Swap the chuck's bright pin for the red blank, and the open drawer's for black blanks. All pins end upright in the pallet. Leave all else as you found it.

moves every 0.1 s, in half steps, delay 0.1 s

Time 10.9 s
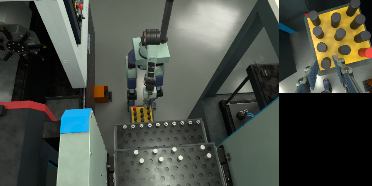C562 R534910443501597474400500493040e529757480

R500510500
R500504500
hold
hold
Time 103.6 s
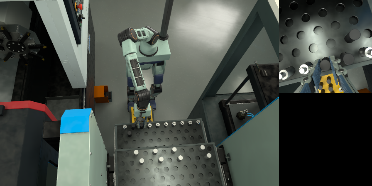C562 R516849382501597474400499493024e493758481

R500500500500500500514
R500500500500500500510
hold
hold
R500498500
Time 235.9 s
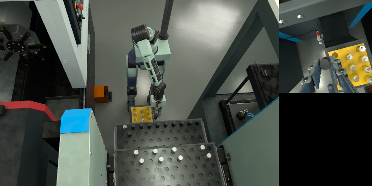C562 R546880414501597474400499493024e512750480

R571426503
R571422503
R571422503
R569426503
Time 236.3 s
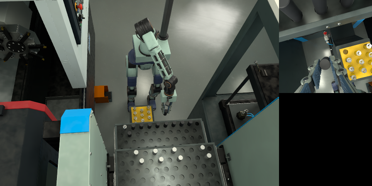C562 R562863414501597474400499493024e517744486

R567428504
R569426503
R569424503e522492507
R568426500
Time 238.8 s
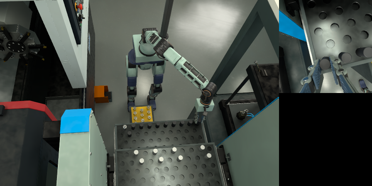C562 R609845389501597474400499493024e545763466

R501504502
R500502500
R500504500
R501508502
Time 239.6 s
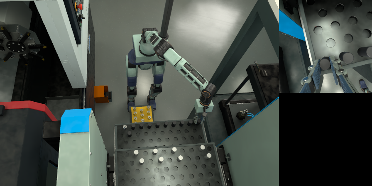C562 R609848390501597474400499493024e545764466

R500502500
R500502500
R500502500
hold
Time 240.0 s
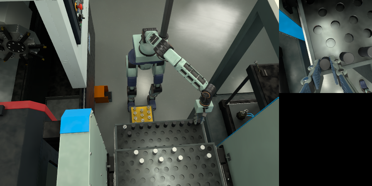C562 R609849390501597474400499493024e545764465

R500502500
hold
hold
R500504500500500500514
R500504500500500500510
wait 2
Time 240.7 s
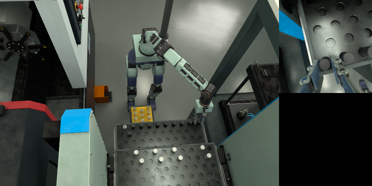C562 R609850390501597474400499493033e545764465

R500494500
R500484500
R499472498500500500504
R499460498
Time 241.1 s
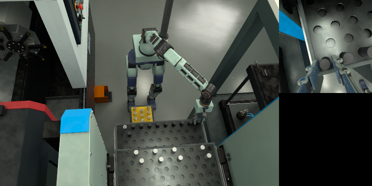C562 R609848390501597474400499493034e545764466

R496452499e495492504
R490446497
R473448495
R454460495
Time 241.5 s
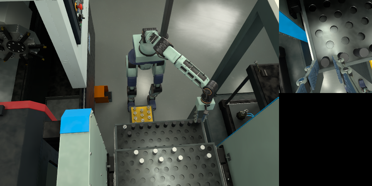C562 R608838389501597474400499493038e544761467

R430478495
R411492495
R403498496
R401498497e435482519
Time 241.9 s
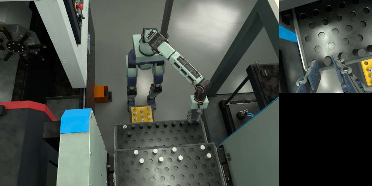C562 R594833388501597474400499493038e535756471

R401500495
R402502492
R404502491
R406504493
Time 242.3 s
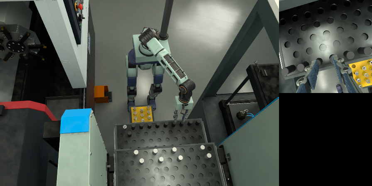C562 R572832386501596474400500493038e522752475

R402502492
R402500494e450500515
R402500494
R404500493
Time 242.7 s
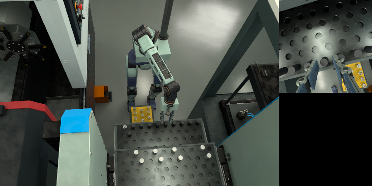C562 R551833385501597474400499493038e512751479

R402498492
R402498492
R402498492
R399498495e455514510
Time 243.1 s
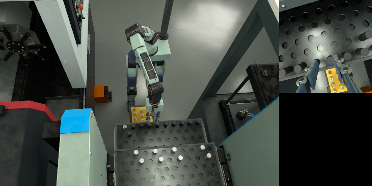C562 R530833383502597474400500493038e503751483

R399500497
R399502495
R404504493
R404506491
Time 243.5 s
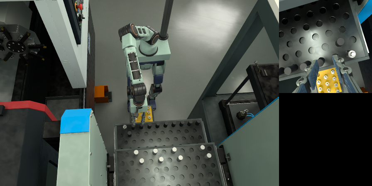C562 R508832382502597474400500493038e494754485

R421516494
R448534497
R476548498
R492556501e483518493
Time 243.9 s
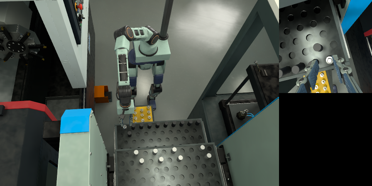C562 R491836380502597474400500493038e488759484

R499552503
R501540502
R503528501
R501516502
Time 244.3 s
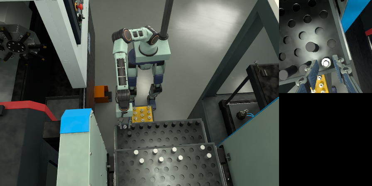C562 R490847380501597474400499493038e485762483

R498508501
hold
hold
R502500499
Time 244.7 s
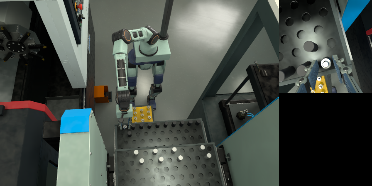C562 R490850380501597474400499493038e485762483

hold
hold
R498500501500500500495
R496502499500500500476
hold
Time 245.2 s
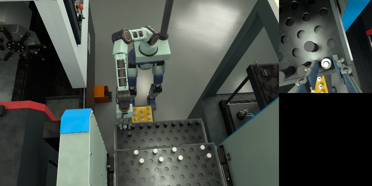C562 R490850380501597474400499493038e485762483

R498500501
hold
hold
hold
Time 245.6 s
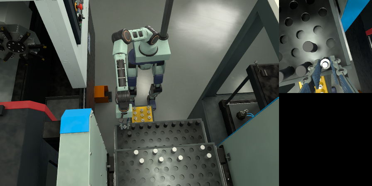C562 R490850380501597474400499493024e484763483

hold
hold
R500494500
R500490500
R500488500
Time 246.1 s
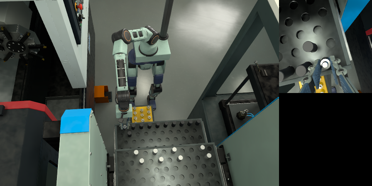C562 R489849380501597474400499493024e484763483

R500488500
R500486500
R500484500
R499478503
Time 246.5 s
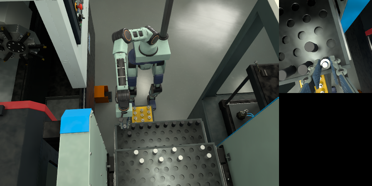C562 R490847380501597474400499493024e485762483

R499470503
R499458503
R503452508
R509460526
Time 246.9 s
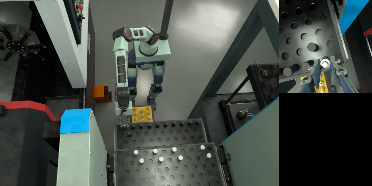C562 R489839381501597474400499493024e486760485

R515472550e499464545
R522490575
R529506587
R539522580
